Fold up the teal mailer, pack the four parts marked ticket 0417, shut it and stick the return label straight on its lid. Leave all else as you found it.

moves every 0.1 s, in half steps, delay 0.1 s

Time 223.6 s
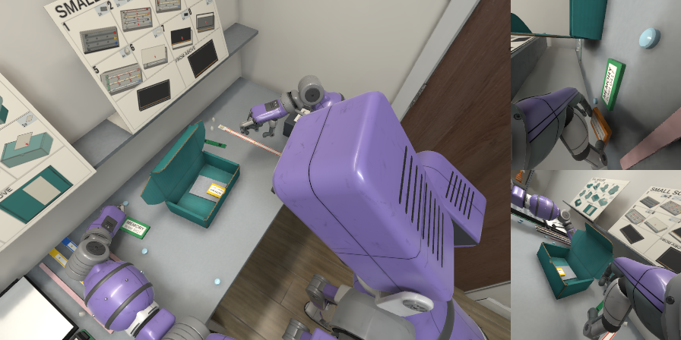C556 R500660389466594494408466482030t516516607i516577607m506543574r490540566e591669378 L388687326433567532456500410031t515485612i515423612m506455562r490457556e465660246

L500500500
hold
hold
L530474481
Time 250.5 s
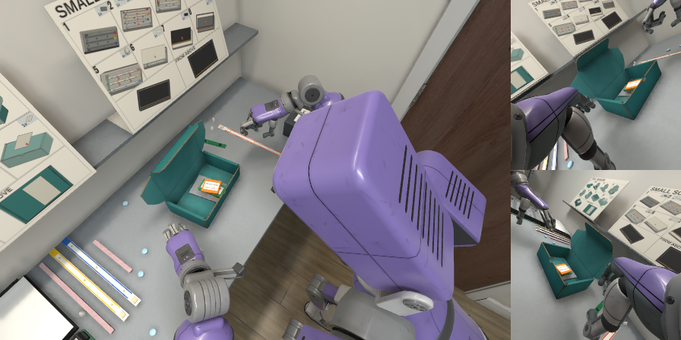C556 R500661389466594494408466482040t517511615i516587619m507544589r490538575e591669378 L458671302480594527555534423096t515512623i521394624m504394625r487393622e481678209

Rt498481504i505511503m498556527r498567539
Ri503503501m501538508r499550516
Rt501496499i502502499m501519499
Rr500510498
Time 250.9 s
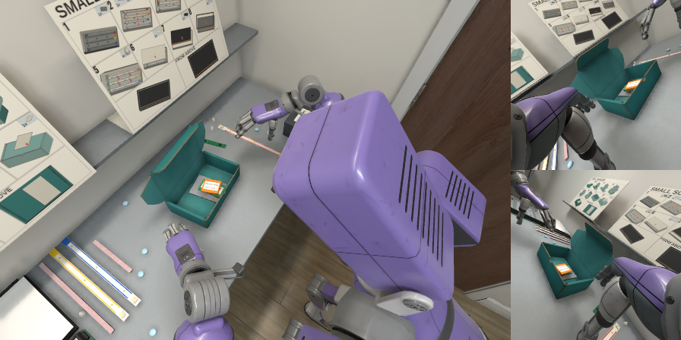C556 R500661389466594494408466482096t515489623i521604625m504602626r487599623e591669378 L458671302480594527555534423096t515512623i521394624m504394625r487393622e481678209

Rm500503500
hold
hold
R500498500 L500498500
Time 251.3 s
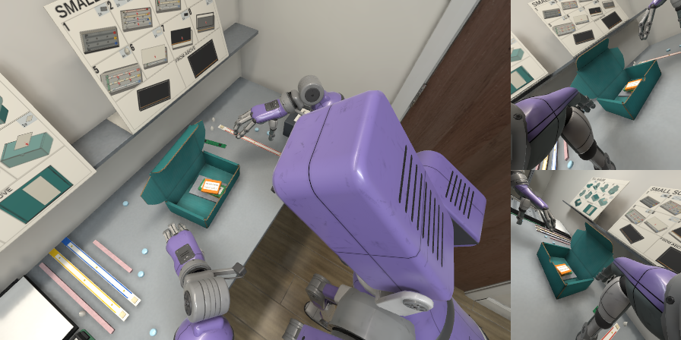C556 R500661389466594494408466482096t515488623i521601626m504607625r487607622e591669378 L458671302480594527555534423096t515512623i521394624m504394625r487393622e481678209

R500488500e506486500 L500488500e499486498
R500472500501500502500e514462504 L500470500501500502500e501472498
R500456500e517444508 L500454500e502460501
R502448499e513438509 L500446500e500456506
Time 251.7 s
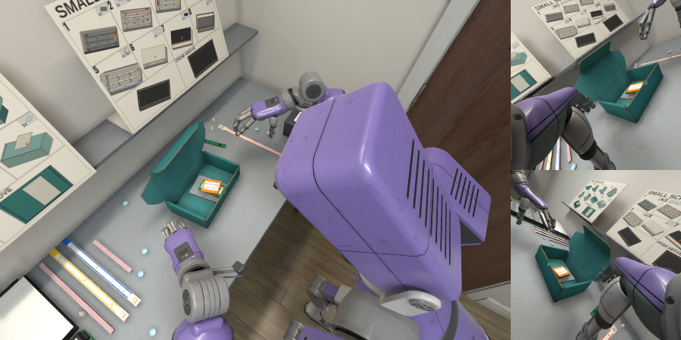C556 R500655389466594494408465482096t515488623i521601626m504607626r487607622e593662379 L458665302479594527554534423096t515512623i521394624m504394625r487393622e481673209

R500444500e510438507 L500444500e499454504
R500450500e507444502 L500452500e504456501
R500454500e508446500 L500456500500500500500e508456498
R500458500e510448497 L500456500e509454495
